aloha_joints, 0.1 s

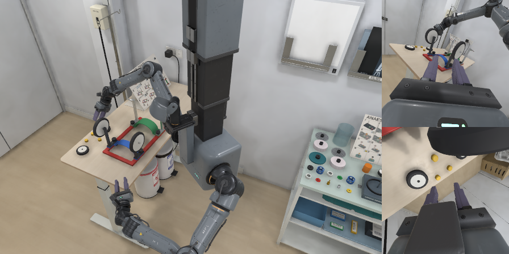R joints 11 127 -59 89 -6 32 -7, 349 -760 1040, 52 -5 -85, 80 37 47, 42. L joints 54 23 -71 94 -24 37 -114, 408 -167 1057, -30 -95 11, -93 32 20, 36. Torso joints 386. Base. Camera 565 804 2228, -39 -65 -66, -86 52 -1
[0.947, 0.393, -1.243, 1.643, -0.423, 0.637, -1.996, 0.38, 0.184, 2.213, -1.028, 1.559, -0.112, 0.556, -0.122, 0.45, 0.386, 0.000, 0.000, 0.000]

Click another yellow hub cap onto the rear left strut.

[0.947, 0.394, -1.243, 1.643, -0.423, 0.637, -1.997, 0.38, 0.087, 2.172, -1.002, 1.586, -0.053, 0.339, -0.312, 0.45, 0.386, 0.000, 0.000, 0.000]
